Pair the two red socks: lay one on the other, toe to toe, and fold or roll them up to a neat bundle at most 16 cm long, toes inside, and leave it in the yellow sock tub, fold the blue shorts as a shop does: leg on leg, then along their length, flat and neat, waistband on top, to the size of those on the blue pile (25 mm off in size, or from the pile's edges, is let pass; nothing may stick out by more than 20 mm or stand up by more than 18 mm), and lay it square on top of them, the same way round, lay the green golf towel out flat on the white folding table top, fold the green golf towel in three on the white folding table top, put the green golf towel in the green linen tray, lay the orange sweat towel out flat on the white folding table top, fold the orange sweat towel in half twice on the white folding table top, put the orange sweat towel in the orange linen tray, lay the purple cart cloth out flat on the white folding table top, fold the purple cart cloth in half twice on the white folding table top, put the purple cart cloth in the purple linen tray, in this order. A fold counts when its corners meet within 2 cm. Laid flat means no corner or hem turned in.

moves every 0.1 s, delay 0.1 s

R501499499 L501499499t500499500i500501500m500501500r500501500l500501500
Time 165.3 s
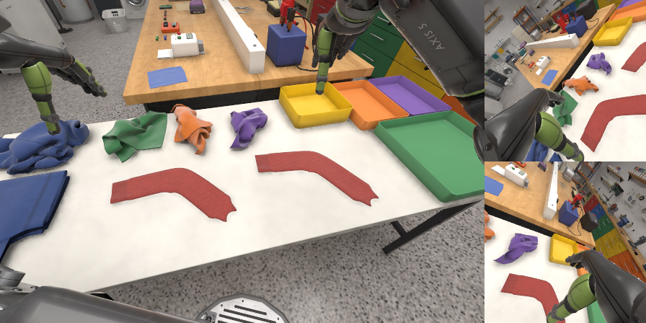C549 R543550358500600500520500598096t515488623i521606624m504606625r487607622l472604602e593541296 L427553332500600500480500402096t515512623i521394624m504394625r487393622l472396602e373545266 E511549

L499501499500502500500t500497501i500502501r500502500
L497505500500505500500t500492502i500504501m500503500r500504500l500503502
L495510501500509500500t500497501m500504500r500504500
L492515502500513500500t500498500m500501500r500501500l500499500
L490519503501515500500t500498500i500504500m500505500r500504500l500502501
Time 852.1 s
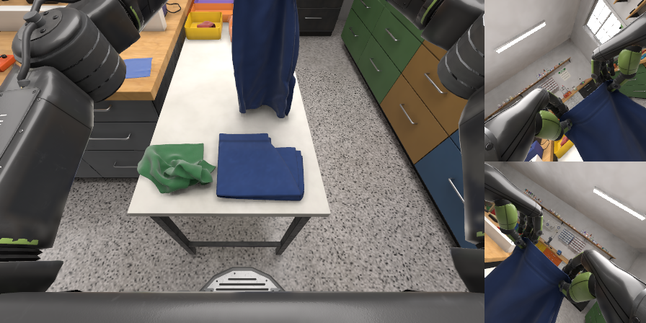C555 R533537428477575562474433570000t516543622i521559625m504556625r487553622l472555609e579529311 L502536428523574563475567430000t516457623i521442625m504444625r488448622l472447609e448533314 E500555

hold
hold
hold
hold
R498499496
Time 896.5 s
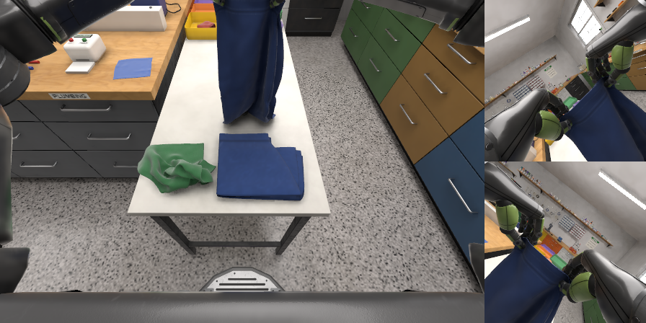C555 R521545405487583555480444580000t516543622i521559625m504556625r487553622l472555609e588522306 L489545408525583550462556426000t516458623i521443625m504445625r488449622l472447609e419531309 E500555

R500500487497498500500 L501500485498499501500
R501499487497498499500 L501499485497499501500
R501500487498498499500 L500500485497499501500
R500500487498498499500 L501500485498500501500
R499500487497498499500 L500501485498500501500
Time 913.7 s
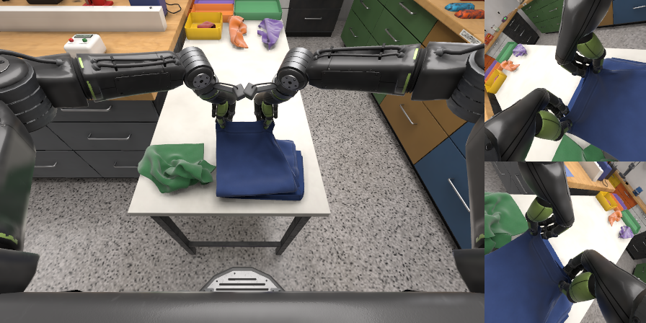C555 R520612365509598482456520588000t516542622i521559625m504556625r487553622l472555609e588537310 L488612367489598484452480415000t516458623i521443625m504445625r488449622l472447609e419543311 E500555

R500518514499500499500e485513507 L500517514499500500500
R500518513499500499500e485513506 L499518513499500501500
R499518512499500500500e485515506 L499519513499500501500
R500520512498500499500 L499520512498500501500
R501519512 L500518512499500501500
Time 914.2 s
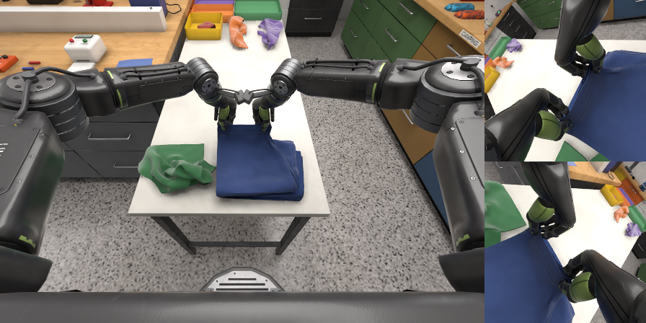C555 R520624373510597479457523587000t516542622i521559625m504556625r487553622l472555609e580546313 L488624375488597480452477416000t516458623i521443625m504445625r488449622l472447609e426552313 E500555

R501518509499500499500 L500518509499500501500
R501513508 L500514508
R500510505500500500500 L499510505500499501500
R500507502 L499506502
R500502500500500500500 L499502500
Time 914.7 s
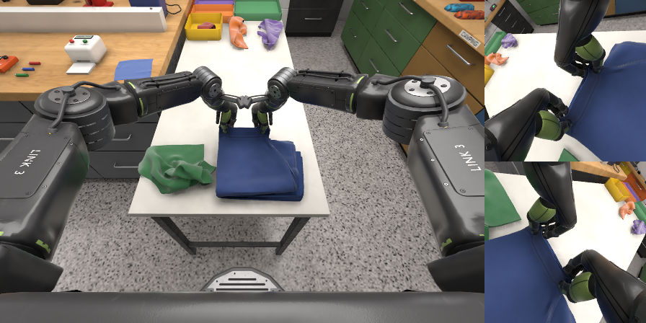C555 R520633378511597477457526586000t516542622i521559625m504556625r487553622l472555609e574554314 L488633379487597478453474416000t516458623i521443625m504445625r488449622l472447609e434558314 E500555

hold
L500498499
R501499499
R501498499
R500499499 L500499499
R500501499 L500501499
R500504500500500499500 L500504499499501500500
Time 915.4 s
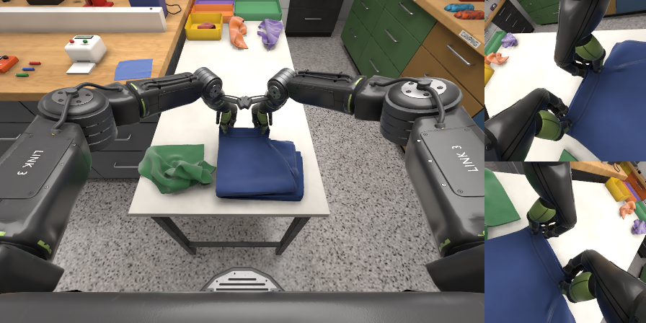C555 R520633379511597477457526586000t516542622i521559625m504556625r487553622l472555609e573555314 L488633380487597478453475416000t516458623i521443625m504445625r488449622l472447609e434559314 E500555

R500505500 L500505499
R499506500 L500505499
R499506500 L499506499500500499500
R499505500 L500505499
R500503499 L500504499
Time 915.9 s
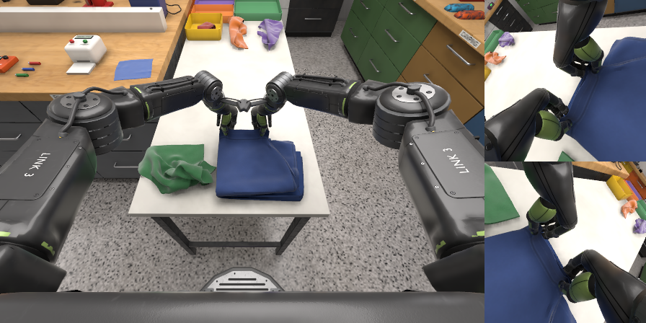C555 R519637379512596477457526586000t516542622i521559625m504556625r487553622l472555609e571557315 L488637380487597477452474416000t516458623i521443625m504445625r488449622l472447609e436561314 E500555

R500502499 L500502499
R500501499 L500501499
R500500499
hold
hold
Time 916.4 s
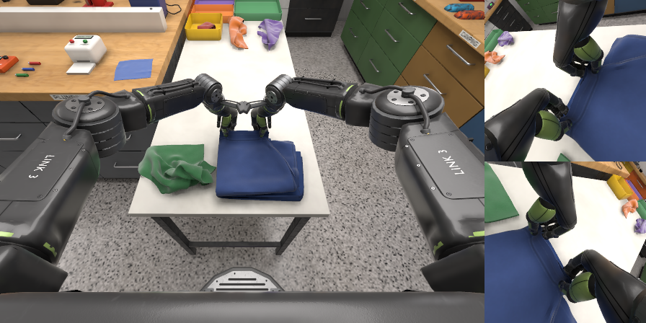C555 R519638380512597477457526586000t516542622i521559625m504556625r487553622l472555609e570559315 L488638381487597477452474416000t516458623i521443625m504445625r488449622l472447609e437563314 E500555

hold
hold
R500499498
R500500498
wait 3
R499499499t500506498i499495498 L500500499t500491497i499507498
R499499500t500505499i499495499m501499500 L501500501t500499499i499502499m500498500r500495500l500495500
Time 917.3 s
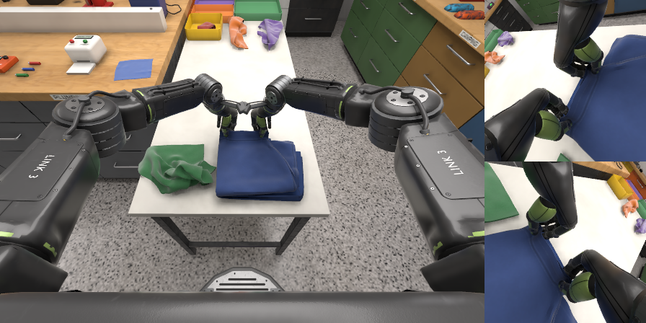C555 R519639380512597477457526586000t516542622i521559625m504556625r487553622l472555609e570559315 L488639381487597477452474416000t516458623i521443625m504445625r488449622l472447609e437563314 E500555

R498500502t500501500i499497499m501500500r500502500l500503500 L502500502t499508501i500496500m500493501r500490500l500492500
R498500503t499493501i500502500m500505500r500507500l500506500 L502500503t499510501i500495500m500493501r500493499l499490500
R498500503t499483501i500510500m500512500r500514500l500514500 L502501503t499519501i500487500m500487500r500491499l500486500
R498500503t499489501i500504500m500506500r500508500l500507500 L503501503t500509501i500494500m500495500r500493500l500493500
R497500503t500481500i500514500m500514500r501513500l500511500 L504501504t500514500i500487500m500487500r500485501l501487500
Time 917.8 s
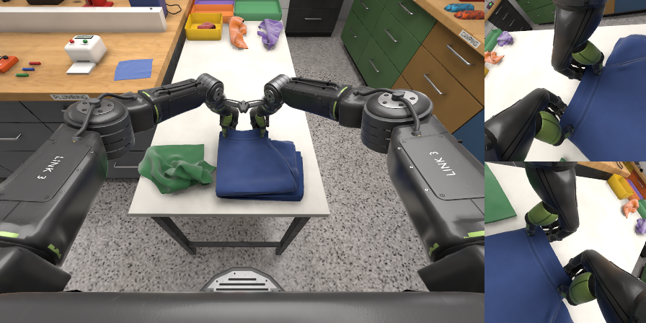C555 R518640382512596477457526586017t515532624i521564625m504564625r487563622l472564610e567560315 L489640383487597477452474416022t515472624i521434625m504435625r488439621l472433609e440564314 E500555

R498500504t500494500i500504500m500504500r500506500 L503501504t500504500i500496500m500496500r500491501l500495500
R498500504t500486500i500514500m500514500r501511500l500513500 L503500503t500512500i500488500m500487500r500485500l501488500
R498500502t500497500i500504500m500504500r500506500l500507500 L502500502t500503500i500497500m500497500r500495500l500496500
R499499501t500490500i500510500m500510500r500511500l501512500 L501500501t500509500i500491500m500491500r500491500l500490500
R499499500m500506500r500508500l501507500 L500500500r500495500
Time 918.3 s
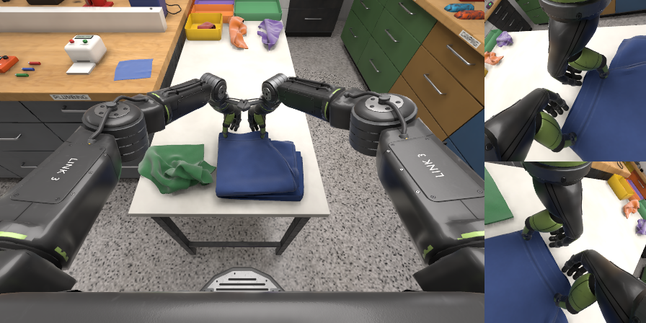C555 R517640385512596477457526586044t515518624i521576625m504576625r488575622l472577610e563562315 L491641386487597477452474416045t515483624i521423625m504423625r487422622l473421610e447566314 E500555

Rl500506499
L500498498
hold
hold
R500496498 L500496498e500503501
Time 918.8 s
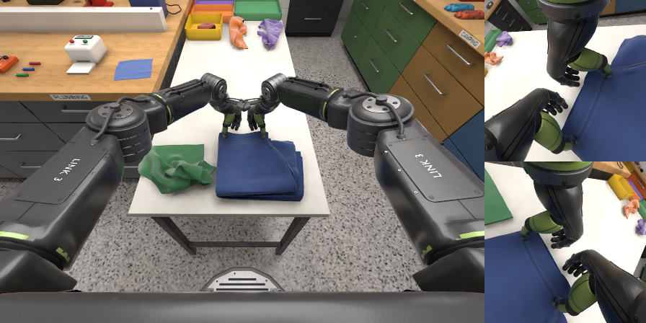C555 R517640385512597477457526586056t515511624i521582625m504582625r488582622l472585609e562563315 L491641386487597477452474416055t515488624i521418625m504418625r487417622l472415610e448566314 E500555

R500493498 L500492498
R501489498 L499488497500499500500
R501484498 L500484498
R501484498501501500500 L500485498
R500484499 L500484498
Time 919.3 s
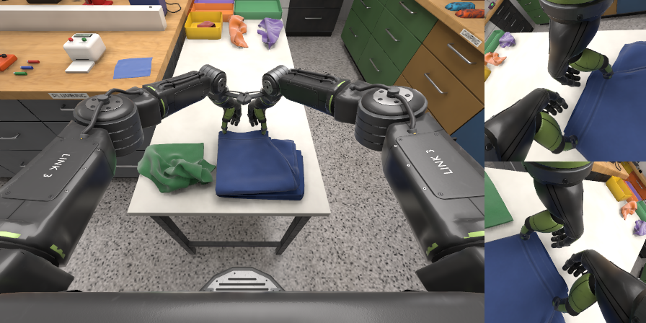C555 R517634385512597477457526587056t515511624i521582625m504582625r488582622l472585609e564559315 L491634386488597477453474416055t515488624i521418625m504418625r487417622l472415610e445563315 E500555

R500486498500500500500 L500484498
R500487498 L500486499
R500490498 L500490498
R500493498 L499493498
hold
